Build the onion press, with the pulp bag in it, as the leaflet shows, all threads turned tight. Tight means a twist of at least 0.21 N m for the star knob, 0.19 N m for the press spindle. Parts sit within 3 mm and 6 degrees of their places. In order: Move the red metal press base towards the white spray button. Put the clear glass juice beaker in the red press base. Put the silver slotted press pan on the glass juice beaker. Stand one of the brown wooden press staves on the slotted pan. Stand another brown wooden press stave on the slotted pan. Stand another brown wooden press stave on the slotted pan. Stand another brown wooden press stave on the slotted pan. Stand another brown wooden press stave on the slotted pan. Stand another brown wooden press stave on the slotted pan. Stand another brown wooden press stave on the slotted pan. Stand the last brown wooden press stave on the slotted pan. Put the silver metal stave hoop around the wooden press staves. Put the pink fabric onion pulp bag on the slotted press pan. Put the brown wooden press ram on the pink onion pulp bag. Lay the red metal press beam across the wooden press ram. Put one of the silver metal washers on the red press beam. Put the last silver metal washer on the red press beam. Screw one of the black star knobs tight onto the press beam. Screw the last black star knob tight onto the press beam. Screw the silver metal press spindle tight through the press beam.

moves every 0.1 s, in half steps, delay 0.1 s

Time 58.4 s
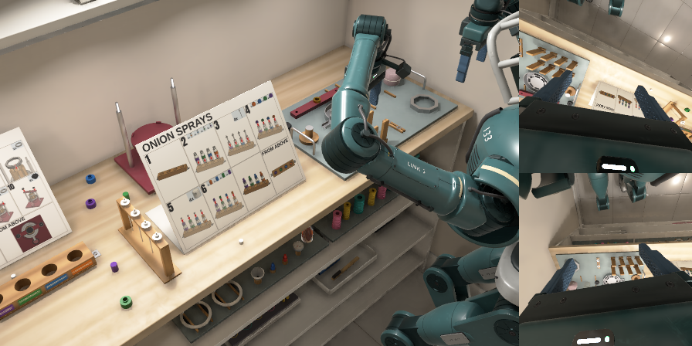C542 R624677539500600500436500423110e664657592 L553689512500600500436500423110e535654442

hold
E509498
E533495
E567489
E600484
E625480
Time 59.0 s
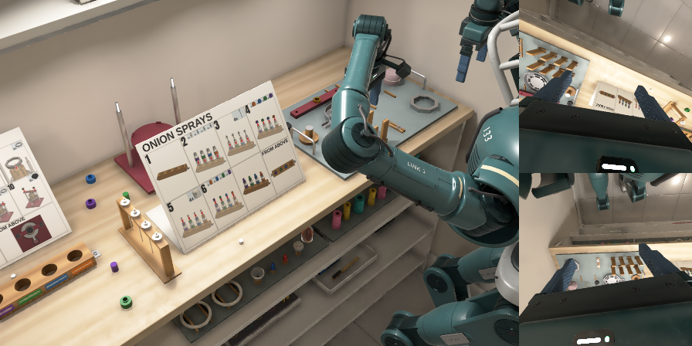C542 R624677539500600500436500423110e664657592 L553689512500600500436500423110e535654442

E635478
E631479
E610482
E577487
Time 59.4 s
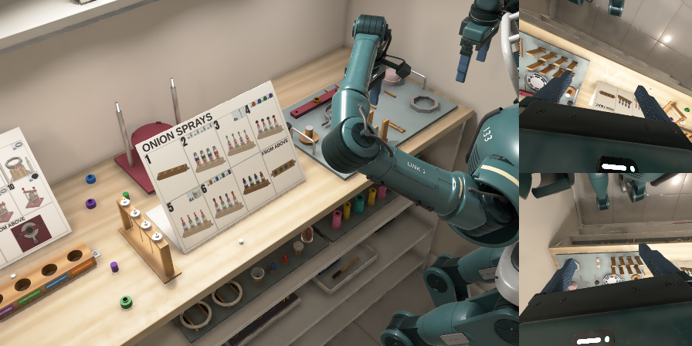C542 R624677539500600500436500423110e664657592 L553689512500600500436500423110e535654442

hold
hold
hold
hold
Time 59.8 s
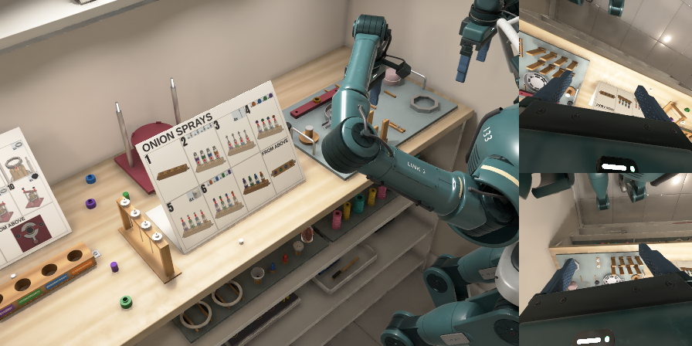C542 R624677539500600500436500423110e664657592 L553689512500600500436500423110e535654442

hold
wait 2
E509499
E532494
E565487
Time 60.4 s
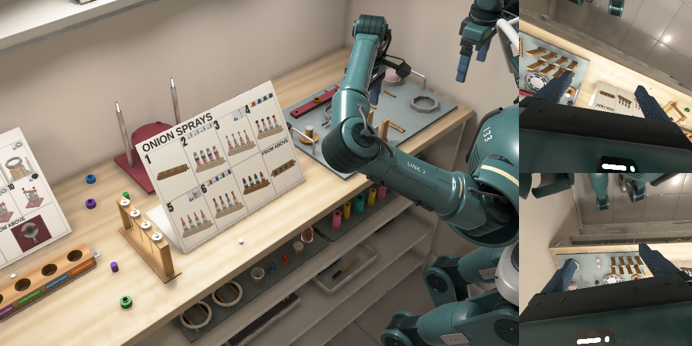C542 R624677539500600500436500423110e664657592 L553689512500600500436500423110e535654442

E596481
E615477
E617477
E599480
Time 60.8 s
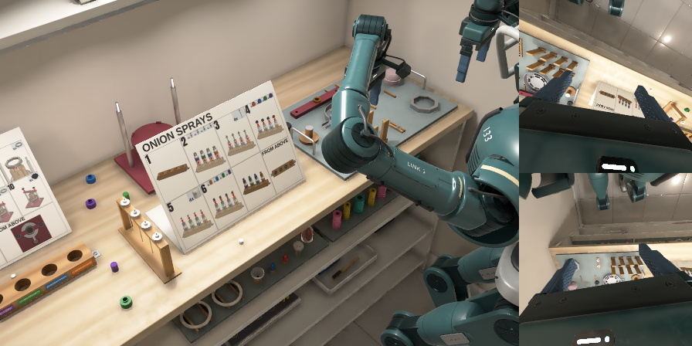C542 R624677539500600500436500423110e664657592 L553689512500600500436500423110e535654442

E566486
hold
hold
hold
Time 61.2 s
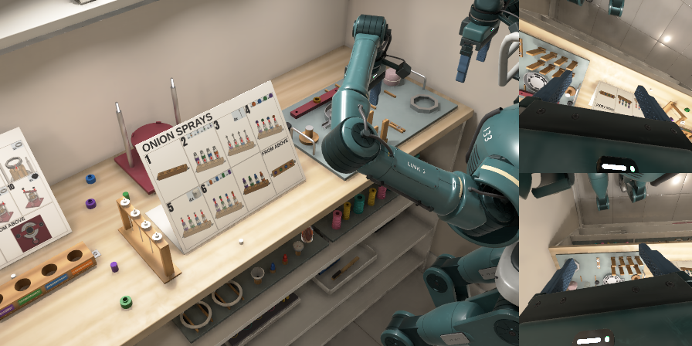C542 R624677539500600500436500423110e664657592 L553689512500600500436500423110e535654442

hold
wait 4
B500502500
B500504499
B500506499
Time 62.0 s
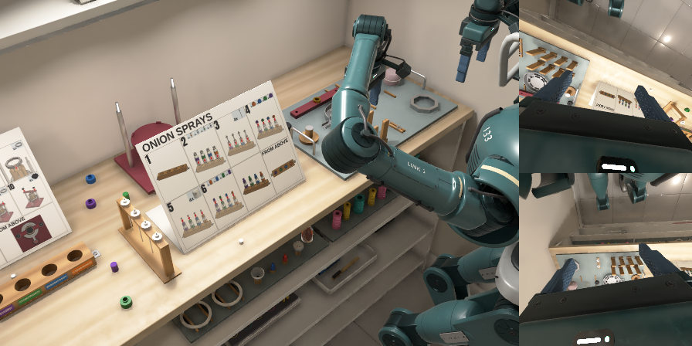C542 R624677539500600500436500423110e664657591 L553689512500600500436500423110e535654441

B501508499
B501509499
B501511499
B500513499
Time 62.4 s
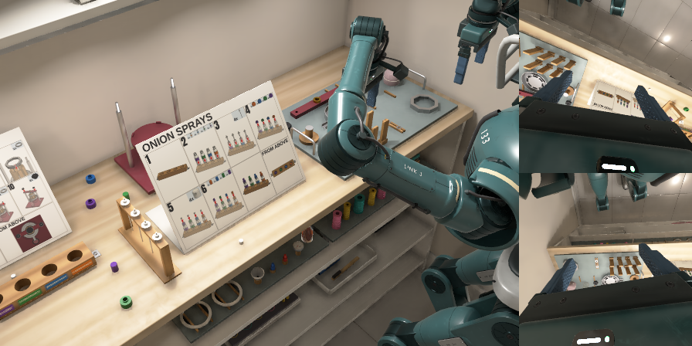C542 R622677536500600500436500423110e662657589 L551689510500600500436500423110e533654440

B501515498
B501516498
B501517498
B501519498
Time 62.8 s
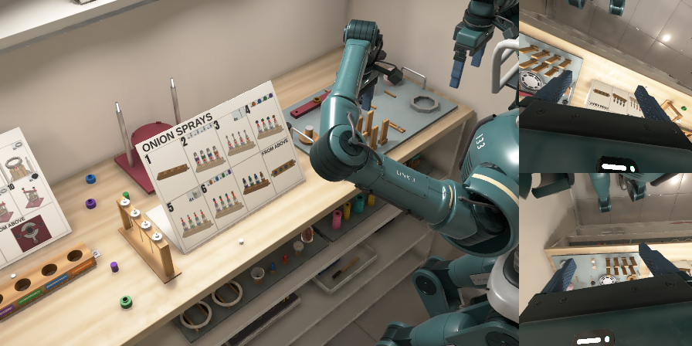C542 R617677532500600500435500424110e658657584 L547689505500600500435500424110e527654435

B501521497
B501522497
B502524497
B502526497
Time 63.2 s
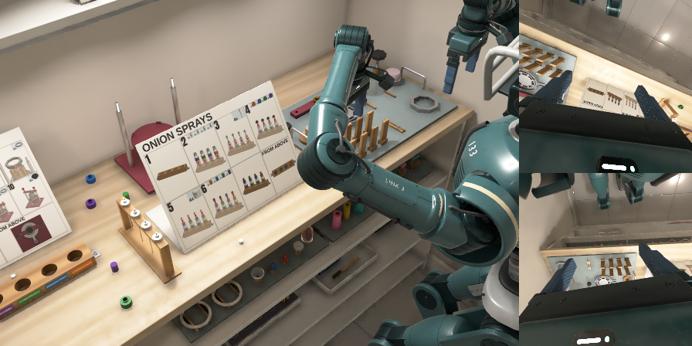C542 R613677526500600500435500424110e654657579 L542689500500600500435500424110e523654431

B502527497
B502528497
B502529496
B502530496
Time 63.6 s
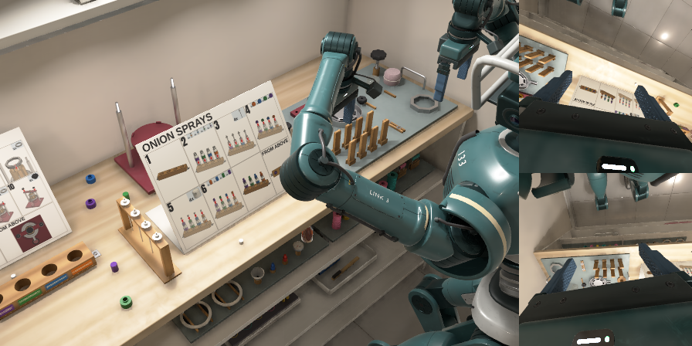C542 R604677517500600500434500425110e645657568 L533689492500600500434500425110e512654422

B502532496
B502534496
B502534496
B502535496
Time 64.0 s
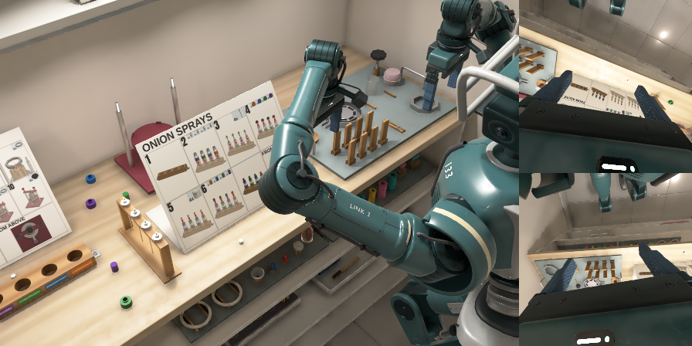C542 R595677508500600500433500426110e636657558 L524689484500600500433500426110e502654413

B502536496
B502537495
B502537495
B503539495
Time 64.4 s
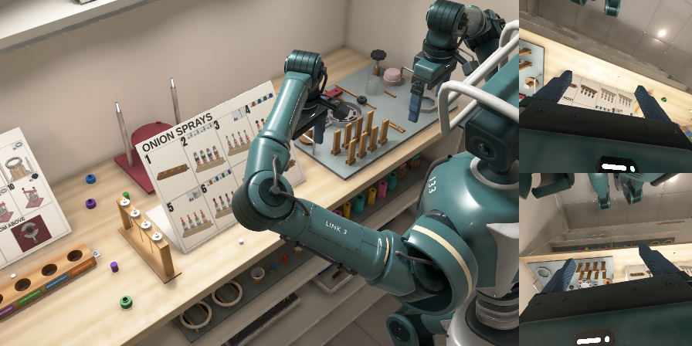C542 R585677497500600500432500427110e627657547 L513689474500600500432500427110e490654404

B503539495
B502540495
B502541495
B503541495
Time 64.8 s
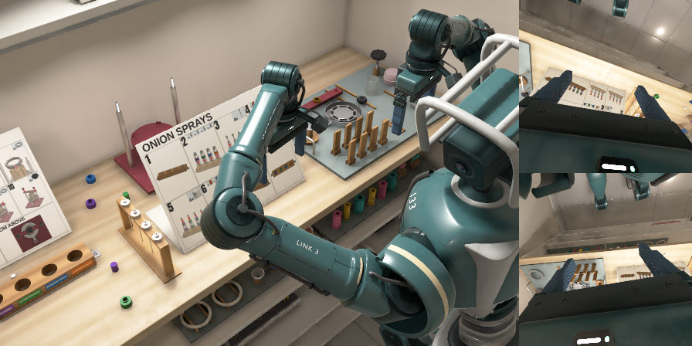C542 R574677486500600500431500428110e616657535 L502689464500600500431500428110e478654394

B503541495
B503542495
B502542495
B502542495
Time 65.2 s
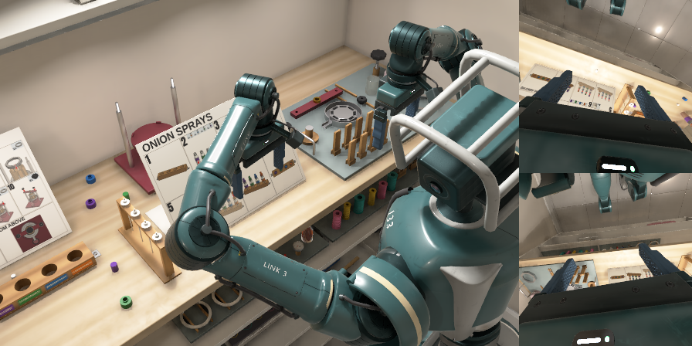C542 R562677475500600500430500429110e605657523 L490689454500600500430500429110e464654384

B503542495
B503542495
B503543495
B502543495
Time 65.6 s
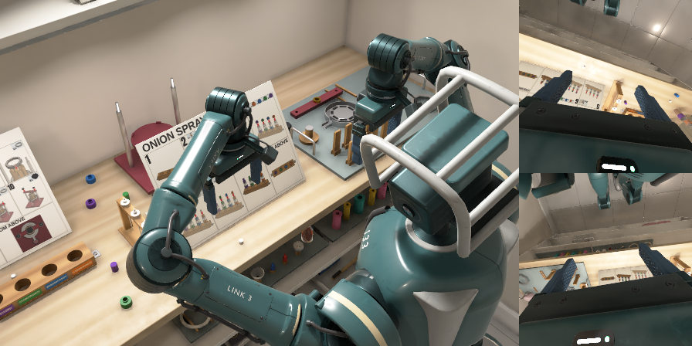C542 R552677465500600500429500429110e596657514 L479689444500600500429500430110e454654376

B503542495
B503541495
B503541495
B502541495
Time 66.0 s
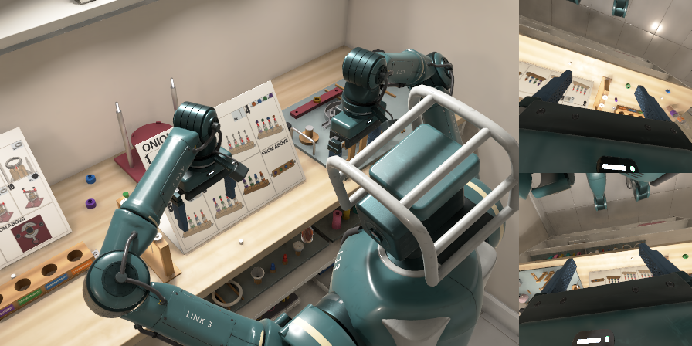C542 R537677452500600500428500431110e582657498 L464689433500600500428500431110e437654364

B502540495
B502539495
B503539495
B503539495
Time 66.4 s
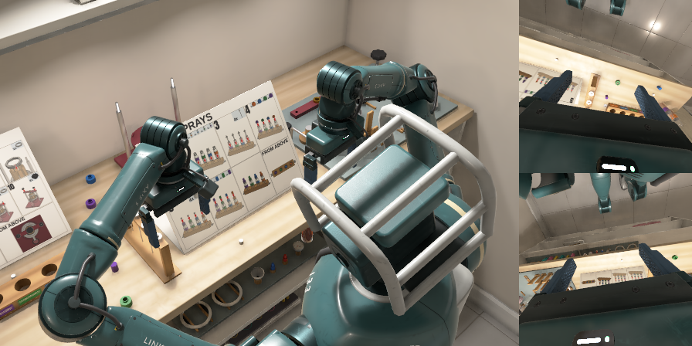C542 R526677441500600500427500432110e571657487 L452689423500600500427500432110e424654355

B503538495
B502537496
B502536496
B502535496
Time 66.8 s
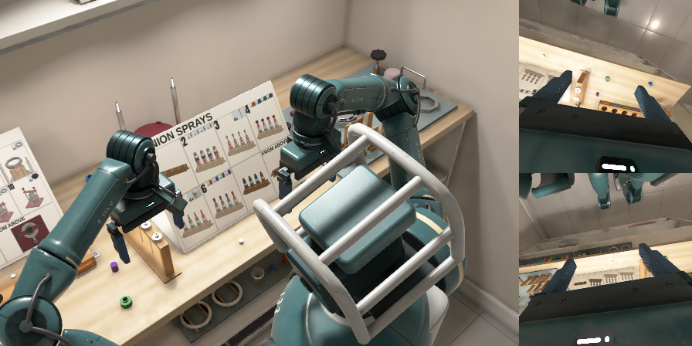C542 R514677431500600500426500433110e560657477 L440689414500600500426500433110e411654346

B502534496
B502533496
B502532496
B502530496
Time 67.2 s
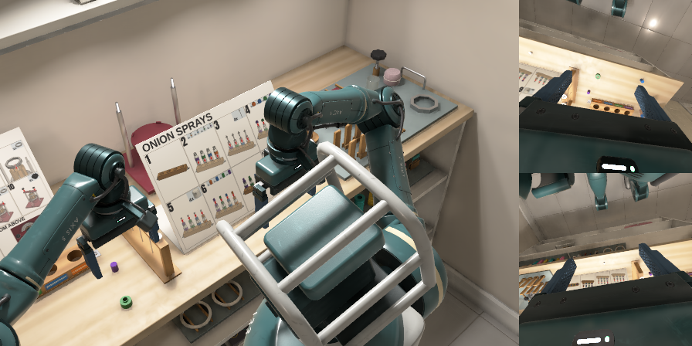C542 R504677422500600500425500434110e550657468 L430689406500600500425500434110e400654339

B502529496
B502528496
B502527497
B501525497
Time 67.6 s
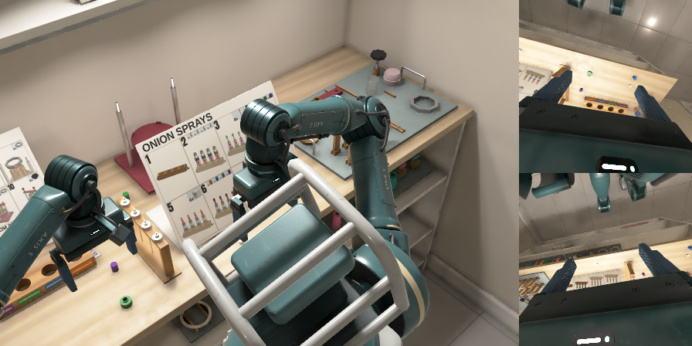C542 R495677415500600500424500434110e542657460 L421689400500600500424500435110e391654333

B501524497
B501522497
B501520498
B501519498
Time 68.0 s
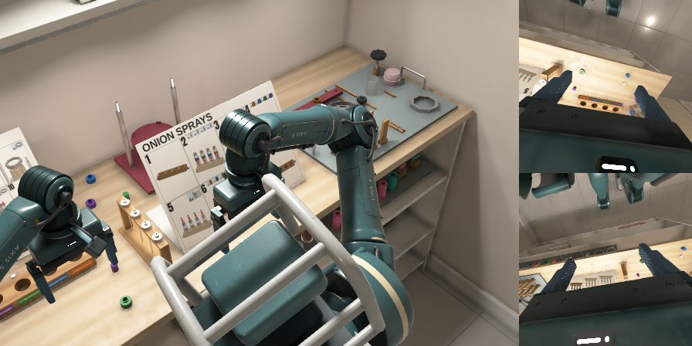C542 R488677409500600500424501435110e535657454 L413689394500600500424500435110e383654328

B501518498
B501516498
B501514498
B501512498
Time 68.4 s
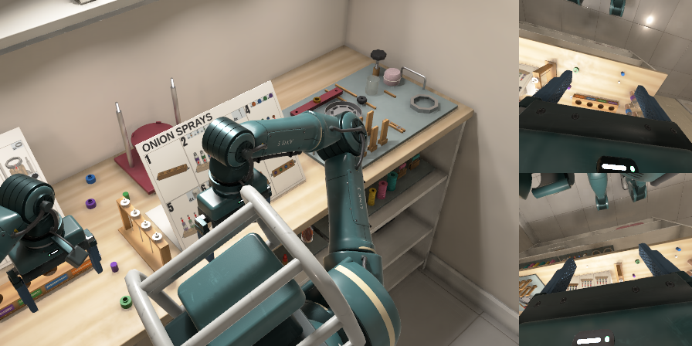C542 R482677404500600500424501435110e530657449 L408689390500600500423500436110e377654324

B501510499
B501509499
B500508499
B500506499
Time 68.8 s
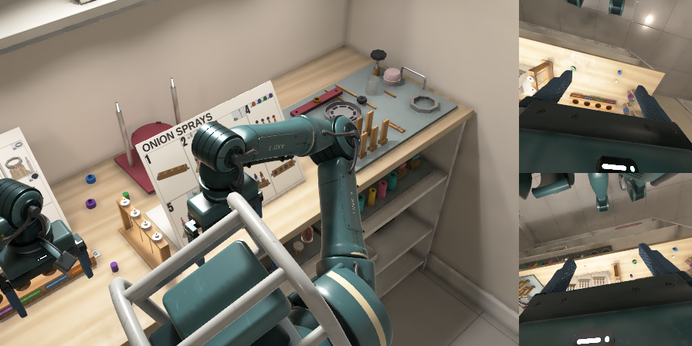C542 R479677402500600500423500436110e528657447 L405689388500600500423500436110e374654323

B500503500
B500501500
hold
hold
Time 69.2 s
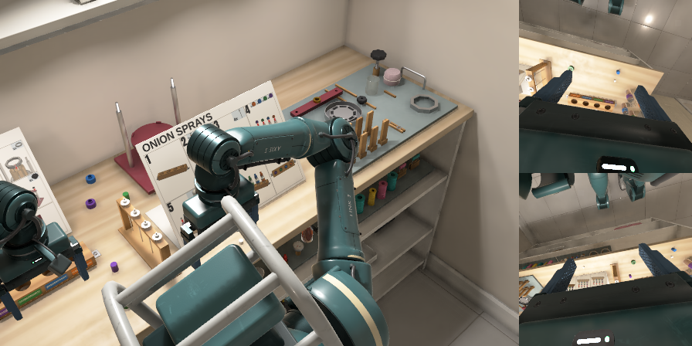C542 R478677401500600500423500436110e527657446 L404689388500600500423500436110e374654322

hold
hold
E492501
E472503
E442506
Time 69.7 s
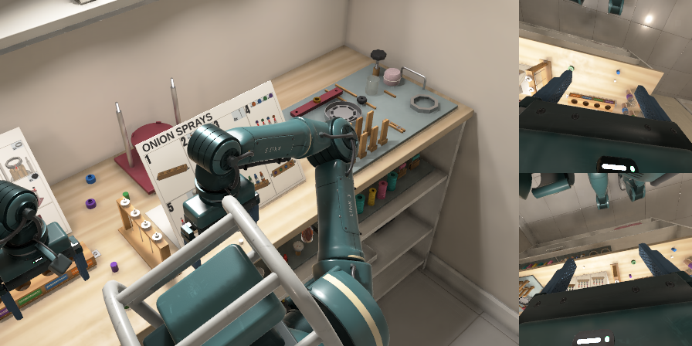C542 R478677401500600500423500436110e527657446 L404689388500600500423500436110e374654322

E409509
E380512
E358514
E345516
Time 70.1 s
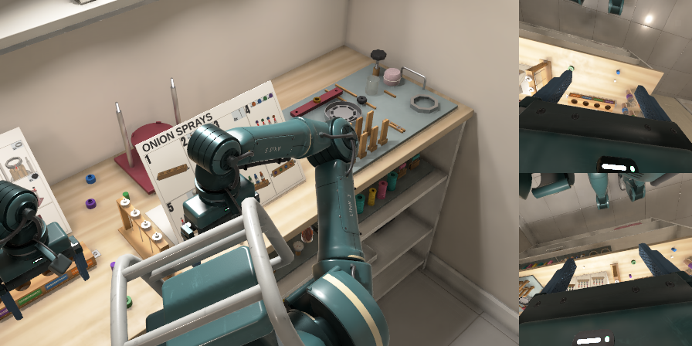C542 R478677401500600500423500436110e527657446 L404689388500600500423500436110e374654322

E342516
E349515
E365514
E390511
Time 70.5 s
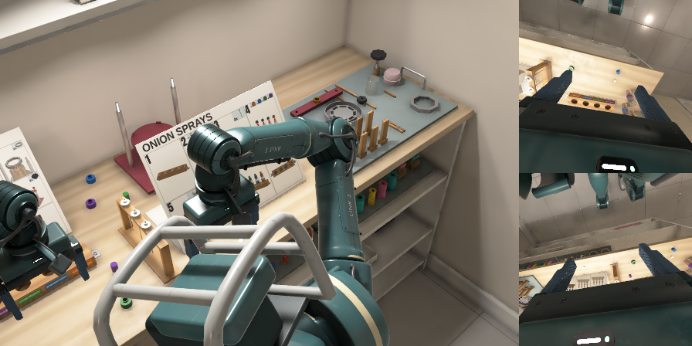C542 R478677401500600500423500436110e527657446 L404689388500600500423500436110e374654322

E423508
hold
hold
hold
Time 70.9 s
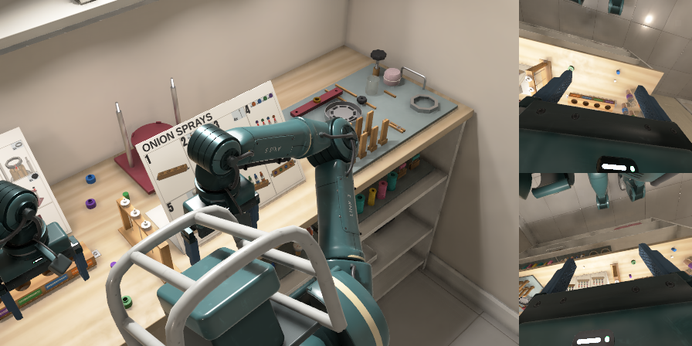C542 R478677401500600500423500436110e527657446 L404689388500600500423500436110e374654322

hold
hold
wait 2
L485500511503500503500
L470502524508500506500
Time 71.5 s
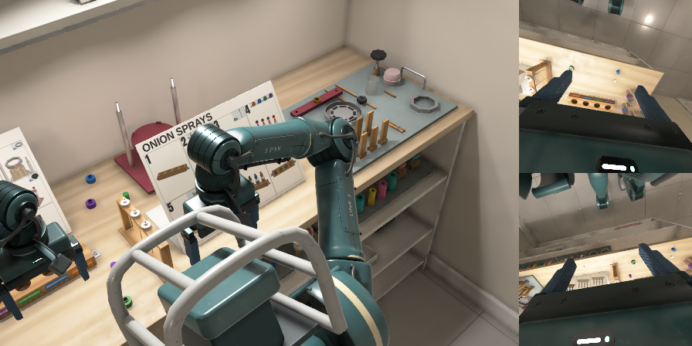C542 R478677401500600500423500436110e527657446 L403689388499600501423500436110e373655322

L452504539511500509500
L440504547514500511500
L431506555515500513500
L426506561518500515500e500506510
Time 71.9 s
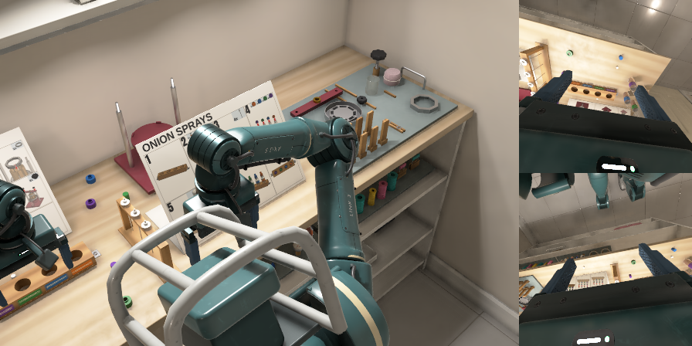C542 R478677401500600500423500436110e527657446 L391690398492599510423500436110e373657324

L425504562518500515500
L423504561518500515500
L422504563518500515500
L419502563520500517500
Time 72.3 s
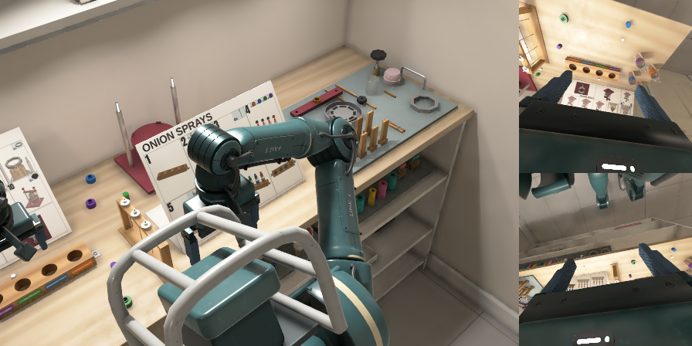C542 R478677401500600500423500436110e527657446 L375691411482596522423500436110e373659327

L422502563520500517500
L423502561520500517500
L423504561518500515500
L423502561520502517500
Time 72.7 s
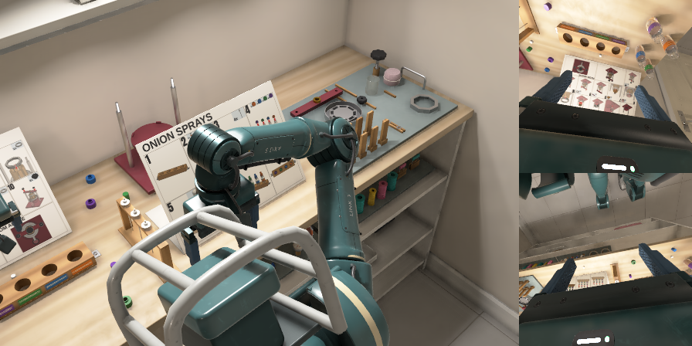C542 R478677401500600500423500436110e527657446 L358691423471589535423500436110e373662332

L425502562520502517500
L425500562520500517500
L425502562518500515500
L425500562520500517500
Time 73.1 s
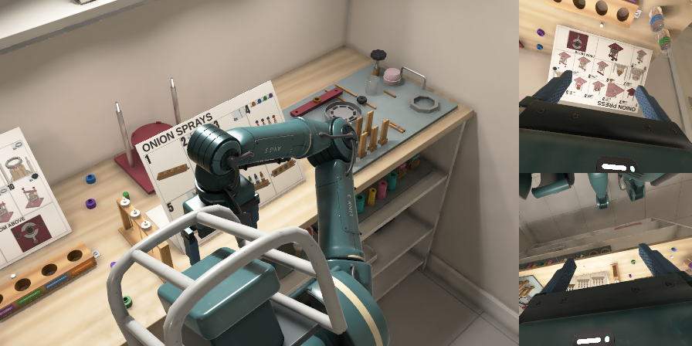C542 R478677401500600500423500436110e527657446 L342692436462580546423500437110e375666339

L425500562521500515500
L426502561520500514500
L434500554517500514500
L444498549515500513500
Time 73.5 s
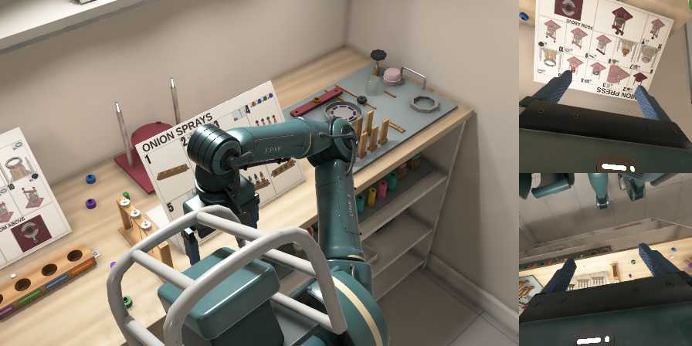C542 R478677401500600500423501436110e527657446 L327692448455570556423500437110e381671350

L454496540512500510500
L472500524509500508500e564514566
L491502511
hold
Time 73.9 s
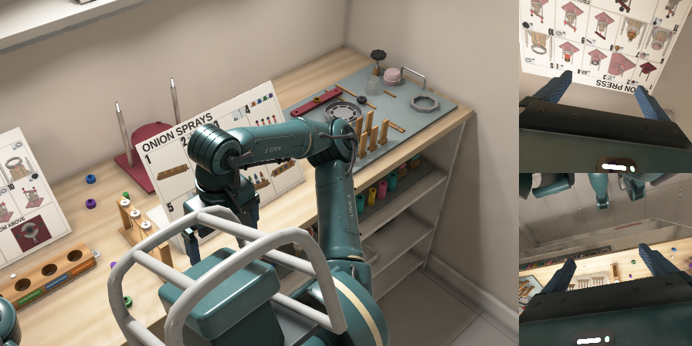C542 R478677402500600500423500436110e527658446 L320693454451564560423500437110e391675362

hold
hold
hold
hold
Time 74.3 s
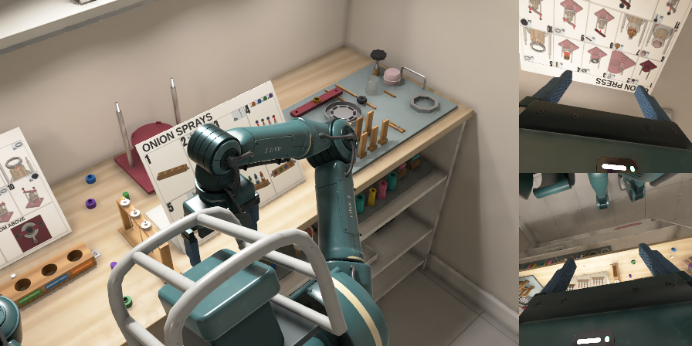C542 R478677401500600500423500436110e527657446 L320692454451563560423500437110e391674362

hold
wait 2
L506518499495500496500
L510532498492500494500
L510534498492500494500
